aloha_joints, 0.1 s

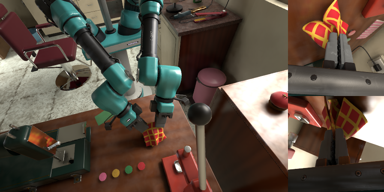R joints -12 66 63 11 23 -94, 853 -21 84, 45 46 -76, -88 8 -47, 4. L joints -12 66 62 -4 26 -89, 861 46 79, 42 -36 -83, 88 -7 48, 3. Camera 1113 -47 599, -62 12 -78, 32 94 -11
[-0.204, 1.158, 1.089, -0.073, 0.457, -1.554, 0.03, -0.209, 1.147, 1.098, 0.194, 0.402, -1.647, 0.04]

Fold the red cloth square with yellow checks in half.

[-0.203, 1.117, 1.214, -0.087, 0.379, -1.537, 0.00, -0.214, 1.115, 1.203, 0.226, 0.336, -1.676, 0.00]
